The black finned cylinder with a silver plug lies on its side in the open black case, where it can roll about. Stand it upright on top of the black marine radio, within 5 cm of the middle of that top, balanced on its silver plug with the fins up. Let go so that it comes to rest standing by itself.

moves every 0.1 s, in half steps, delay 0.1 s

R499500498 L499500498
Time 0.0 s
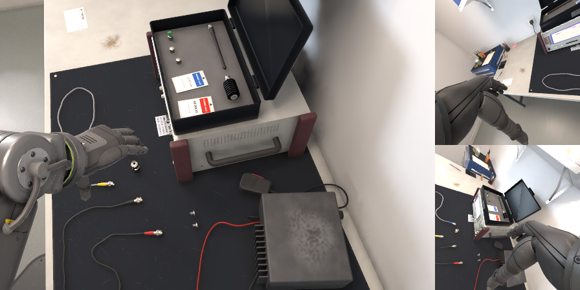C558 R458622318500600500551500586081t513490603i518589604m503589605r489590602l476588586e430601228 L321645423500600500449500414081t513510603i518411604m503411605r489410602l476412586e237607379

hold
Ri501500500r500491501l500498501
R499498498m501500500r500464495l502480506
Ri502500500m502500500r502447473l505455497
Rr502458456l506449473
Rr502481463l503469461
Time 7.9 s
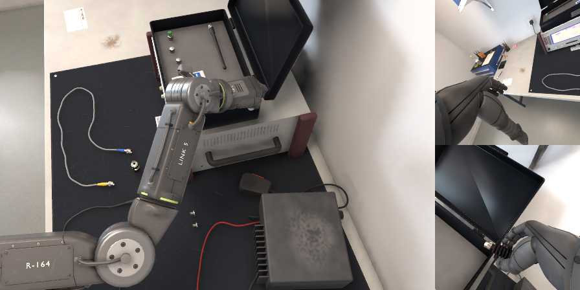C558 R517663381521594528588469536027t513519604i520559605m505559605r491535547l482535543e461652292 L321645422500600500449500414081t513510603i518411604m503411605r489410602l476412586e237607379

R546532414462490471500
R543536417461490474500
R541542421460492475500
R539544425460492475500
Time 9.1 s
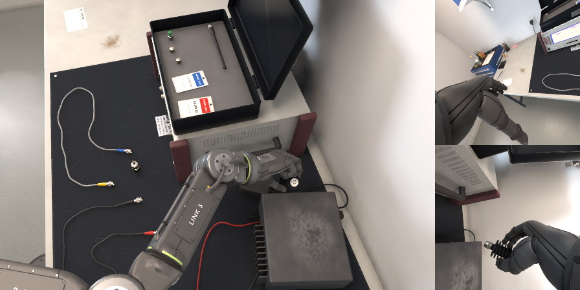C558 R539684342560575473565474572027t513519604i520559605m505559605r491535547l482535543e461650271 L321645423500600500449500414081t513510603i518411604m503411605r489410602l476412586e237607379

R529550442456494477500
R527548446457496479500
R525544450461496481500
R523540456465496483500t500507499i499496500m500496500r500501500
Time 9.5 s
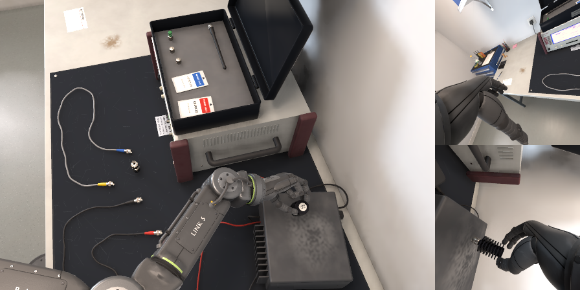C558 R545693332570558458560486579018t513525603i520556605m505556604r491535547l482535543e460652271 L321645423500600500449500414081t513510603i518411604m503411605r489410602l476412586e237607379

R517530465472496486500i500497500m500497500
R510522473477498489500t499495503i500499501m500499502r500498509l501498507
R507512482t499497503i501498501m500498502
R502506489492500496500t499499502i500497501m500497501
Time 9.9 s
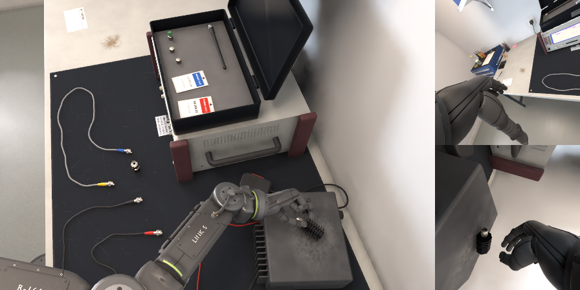C558 R549698325575543450557495582009t513530603i520552605m505552604r491535549l482534544e460655271 L321645423500600500449500414081t513510603i518411604m503411605r489410602l476412586e237607379

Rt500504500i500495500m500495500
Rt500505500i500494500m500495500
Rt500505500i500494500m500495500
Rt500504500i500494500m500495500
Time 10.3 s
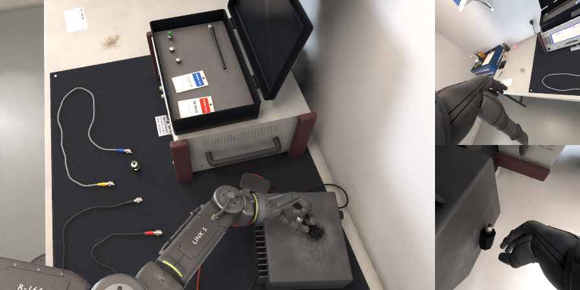C558 R549699324576540449557497582004t513531604i520547606m505547605r491533556l482533550e460655271 L321645423500600500449500414081t513510603i518411604m503411605r489410602l476412586e237607379

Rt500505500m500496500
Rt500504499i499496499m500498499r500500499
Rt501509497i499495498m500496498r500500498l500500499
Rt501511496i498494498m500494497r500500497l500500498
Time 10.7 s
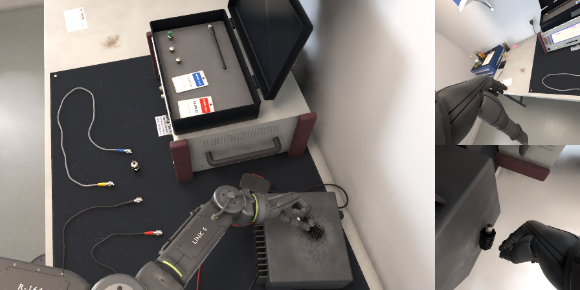C558 R549699324576540449557497582000t513535605i520543606m505543606r491533556l482533550e460655271 L321645423500600500449500414081t513510603i518411604m503411605r489410602l476412586e237607379

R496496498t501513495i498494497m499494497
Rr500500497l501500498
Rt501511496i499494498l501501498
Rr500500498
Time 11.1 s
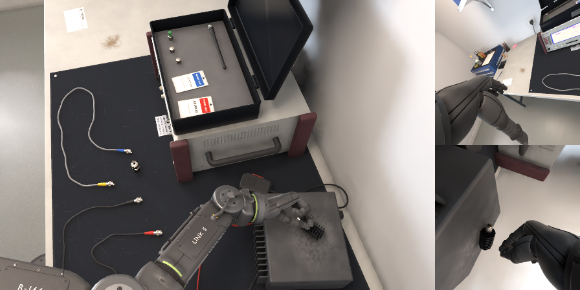C558 R549699324576540449557497582000t512537604i520542605m505542605r491533553l482533548e460655271 L321645423500600500449500414081t513510603i518411604m503411605r489410602l476412586e237607379

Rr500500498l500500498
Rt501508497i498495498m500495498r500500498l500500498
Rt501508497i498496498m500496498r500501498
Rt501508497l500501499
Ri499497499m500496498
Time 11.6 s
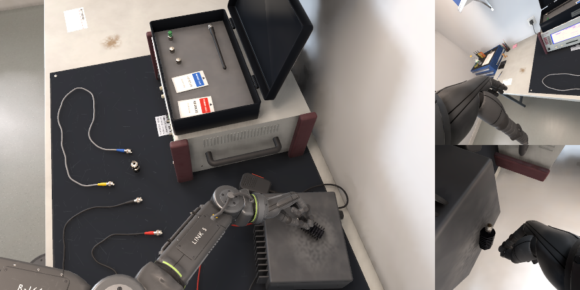C558 R549699324576540449557497582000t512536604i520540605m505541605r492534549l482534544e460655271 L321645423500600500449500414081t513510603i518411604m503411605r489410602l476412586e237607379

Rr500501499
hold
Rr500501500
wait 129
R500498503505500506500t501507497i499498499m500498498
R501500504509500513500t501496500i501508502m500507501r500500502l500500501
R503502510515502524500t500481501i502521502m500516501r500497503l500499503
R505504514521502532500t501479501i500525501m501525501r500499505
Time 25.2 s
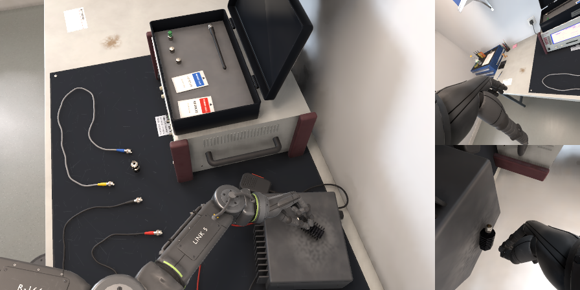C558 R549699324574544449557497582000t512536604i520541605m505543605r492535549l482534544e460655271 L321645423500600500449500414081t513510603i518411604m503411605r489410602l476412586e237607379

R507506517524502537500t500480500i500520499m500519500l501498503
R509508516525502538500i499511498m500511499r500501503l501499503
R508510511525502538500r500500502
R510510507525502538500
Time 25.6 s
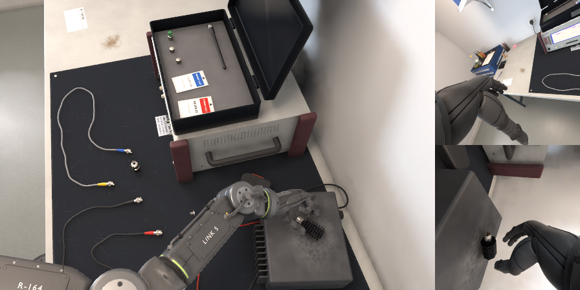C558 R550701327563563455559499581041t513513605i521567606m505567605r492534554l482532548e460654274 L321645423500600500449500414081t513510603i518411604m503411605r489410602l476412586e237607379

R510512503524502537500l500500501
R510512497522502531500t500499500
R512520493515502521500
R515528487
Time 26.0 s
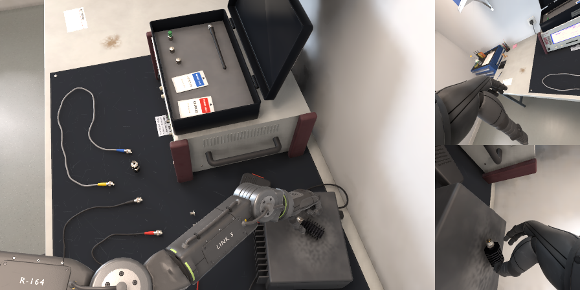C558 R552704328547581465560500580045t513511604i520568605m505568605r492534555l482532550e461653279 L321645423500600500449500414081t513510603i518411604m503411605r489410602l476412586e237607379

R515530487
R512528486t500503500i500497500m500497500
R509520491t500505500i500495500m500495500
R504512492t500505500i500495500
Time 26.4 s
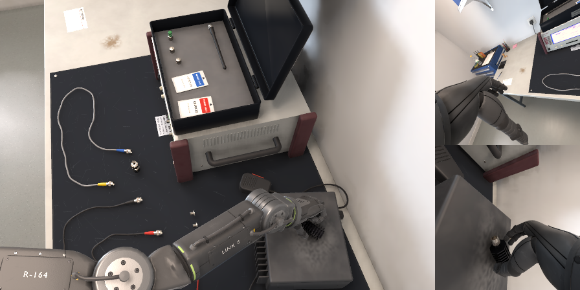C558 R555710327543584467560500580044t513511605i520568605m505567605r492534555l482532550e461655284 L321645423500600500449500414081t513510603i518411604m503411605r489410602l476412586e237607379

Rt500505500i500495500m500495500
Rt500504500i500495500m500495500
Rt500504500i500495500m500495500
Rt500504500i500495500m500495500
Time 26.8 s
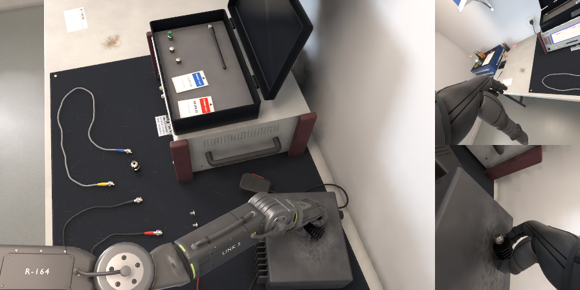C558 R555711326543584467560500580032t513517605i520561605m505561605r492534555l482532550e460656286 L321645423500600500449500414081t513510603i518411604m503411605r489410602l476412586e237607379

Rt500499500m500501500
Rt500505499i499498499m500499499
Rt501510498i499497499m500496499r500500498l500501498
Rt501514497i499495499m500494499l501500498
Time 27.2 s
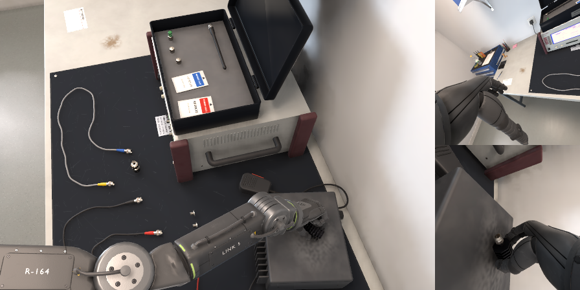C558 R555711326543584467560500580029t513517605i520558606m505559605r492534555l482532550e460656286 L321645423500600500449500414081t513510603i518411604m503411605r489410602l476412586e237607379

R499492498r500500497l501500498
R499488498i499493498m500494498l501500498
R499482498r500500498
R497480500r500500498l500500498
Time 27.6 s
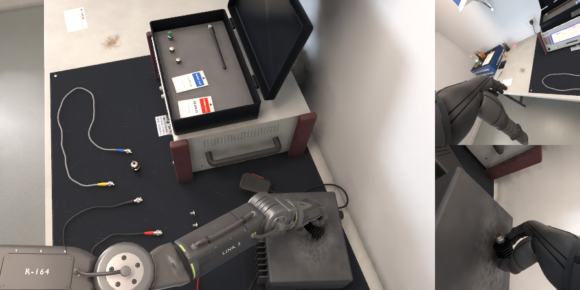C558 R556711326543584467560500580027t513519604i520558605m506559605r492534553l483533547e460656286 L321645423500600500449500414081t513510603i518411604m503411605r489410602l476412586e237607379

hold
R496488501m499494498r500500498l500500498
hold
Rr500500498l500501498
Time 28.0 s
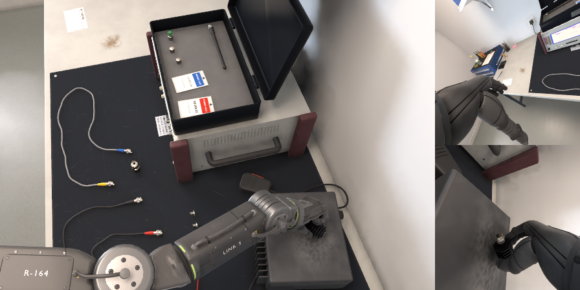C558 R556709326543584467560500580027t513519604i520558605m506558605r492534550l482533545e461655285 L321645423500600500449500414081t513510603i518411604m503411605r489410602l476412586e237607379

hold
hold
R490496497500508500500i500494499r500501499l500501499
R485496496499518498500
R476496498499528498500
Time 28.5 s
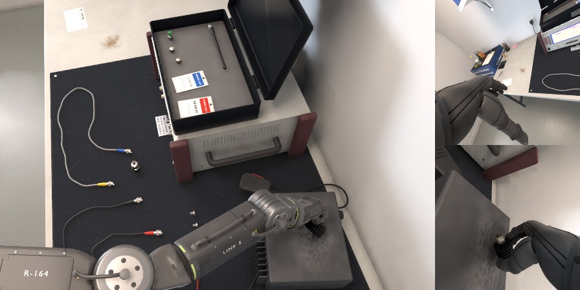C558 R555708326543584467561500579027t513519604i520558605m505558605r492534548l482534543e461655284 L321645423500600500449500414081t513510603i518411604m503411605r489410602l476412586e237607379

R470496497499534498500
R467496499497538500500t500512497r499501499l500501500e501496502
R467496499496540498500
R469498498496542498500
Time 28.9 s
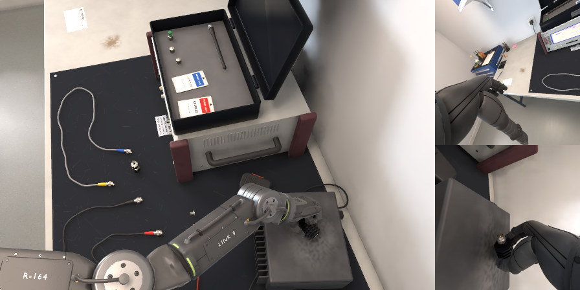C558 R551708325537584459574500567026t513519604i520557605m505558605r492535548l482535543e461655282 L321645423500600500449500414081t513510603i518411604m503411605r489410602l476412586e237607379

R468500496498542497500
R468502496498542497500
R470504497496540498500
R476508498496536498500
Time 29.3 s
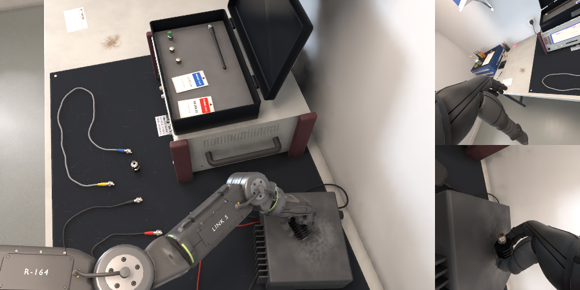C558 R546709325527582450588500547026t513519604i520557605m505558605r491535547l482535543e461655284 L321645423500600500449500414081t513510603i518411604m503411605r489410602l476412586e237607379

R482510499497530500500
R489510498
R493510498
hold
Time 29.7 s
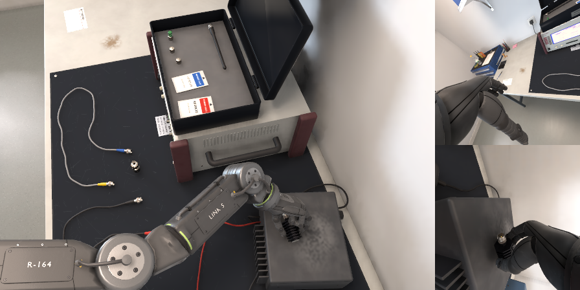C558 R543710324517581445595500530026t513519604i520557605m505558605r491535547l482535543e460657290 L321645423500600500449500414081t513510603i518411604m503411605r489410602l476412586e237607379

R497504500t499509498i499496499m500495498r500501500
R497500500t500503500i500499500m500498500r500501500
Rt500499500i500501500m500501500r500499500
Ri500502500m500502500r500499500
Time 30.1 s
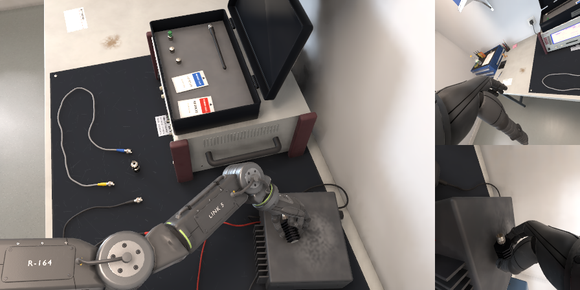C558 R542711324517581444596500529027t513518604i520557605m505558605r491536547l482535543e459657290 L321645423500600500449500414081t513510603i518411604m503411605r489410602l476412586e237607379

Rt500499500i500502500m500502500
R499498498500502500500t500498500i500503500m500503500
Rt500495500i501508500m500506500r500500501l500499501
Rt500493500i500511500m500507500r500498502l500500502
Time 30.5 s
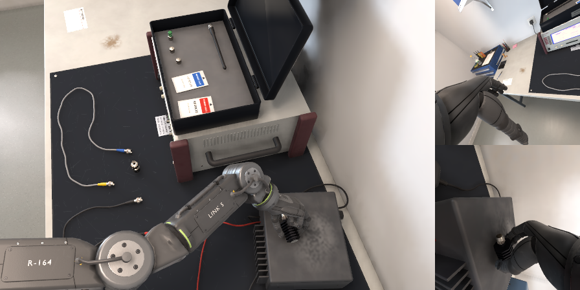C558 R542711324517581444596500529031t513516605i520559605m505561605r491535547l482535543e459657291 L321645423500600500449500414081t513510603i518411604m503411605r489410602l476412586e237607379

Rt500496500i500511500r500499505l500499503
Rt500498500i499508500l501498505
Ri500501500r500500503
R498496497508500501500i500497500r500500502l500500502
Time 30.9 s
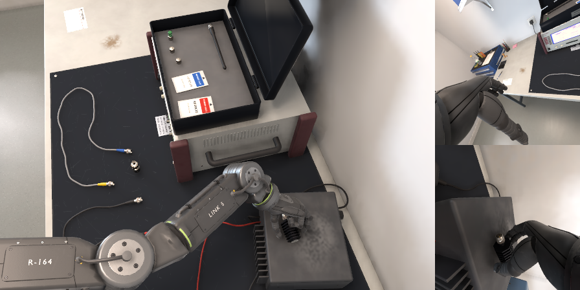C558 R542711324516581444596500529046t513511605i520571605m505568605r491534552l482534546e459657291 L321645423500600500449500414081t513510603i518411604m503411605r489410602l476412586e237607379

R499492496519500506500r500500502l500500501
R500488493531500509500l500500501
R500484493541500512500i500499500r500500502
R499482491547500513500l500500501
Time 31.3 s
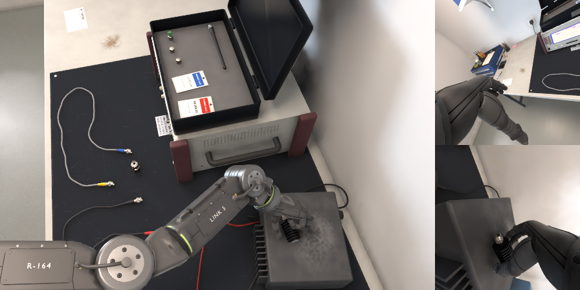C558 R542711324514586451596500529045t513510605i520569605m505568605r491534554l482533549e460657288 L321645423500600500449500414081t513510603i518411604m503411605r489410602l476412586e237607379

R499484491548500515500
R500484490548500515500
R501484492548500515500
R502484489548500515500
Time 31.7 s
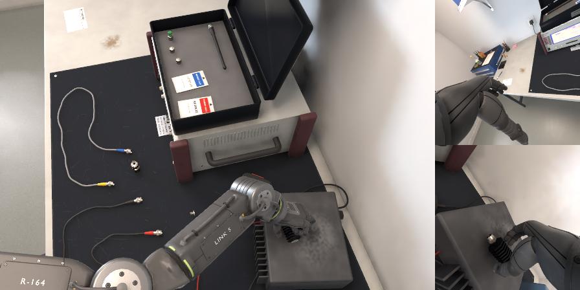C558 R542709324507597476596500529045t513510605i520568605m505568605r491534555l482533550e461654278 L321645422500600500449500414081t513510603i518411604m503411605r489410602l476412586e237607379

R502486489548500515500
R501486487548502515500
R501488487548502515500
R501490487548500515500
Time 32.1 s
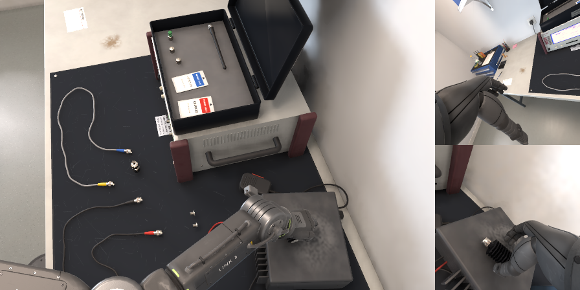C558 R543707323499600503596500529045t513510605i520568605m505568605r491534555l482533550e460653271 L321645423500600500449500414081t513510603i518411604m503411605r489410602l476412586e237607379

R503490483547500513500
R504492485541500512500
R502494486534502510500
R501496492522502506500
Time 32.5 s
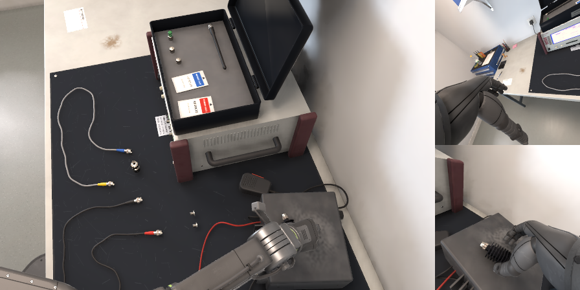C558 R543706322491595529596500528045t513510605i520568605m505568605r491534555l482533550e459653267 L321645423500600500449500414081t513510603i518411604m503411605r489410602l476412586e237607379

R499498496514500502500
R498498497506500501500
hold
hold
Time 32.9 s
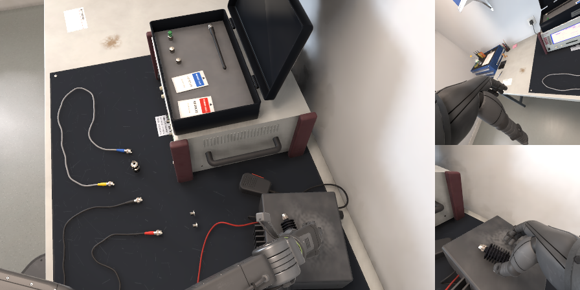C558 R543705321489591539596500528045t513510605i520568605m505568605r491534555l482533550e459654266 L321645423500600500449500414081t513510603i518411604m503411605r489410602l476412586e237607379

R495508506500498500500
R492520513
R492528516
R493528515t500503500i500497500m500498500
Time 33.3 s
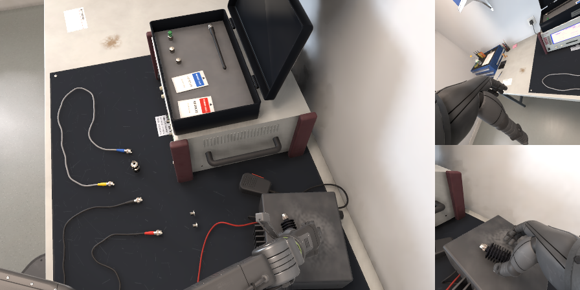C558 R543707322488591539596500529045t513510605i520568605m505568605r491534555l482533550e459655267 L321645422500600500449500414081t513510603i518411604m503411605r489410602l476412586e237607379

R494520509t500505500i500495500m500495500
R495512506t500505500i500495500
Rt500504500i500495500m500495500
R497502500t500504500i500495500m500495500
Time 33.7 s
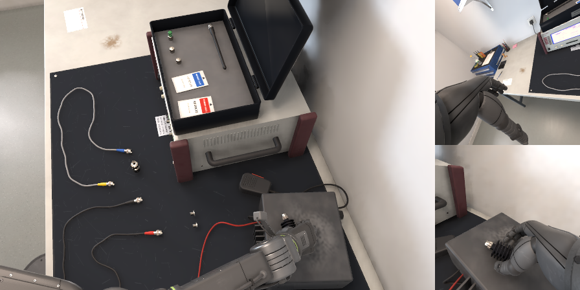C558 R542711324488591539596500529037t513514605i520564605m505564605r491534555l482533550e458657269 L321645423500600500449500414081t513510603i518411604m503411605r489410602l476412586e237607379

Rt500504500i500495500m500495500
Rt500504500i500495500m500495500
Rt500500499i499500500m501500500
Rt500505499i499499499m500499499l501500500
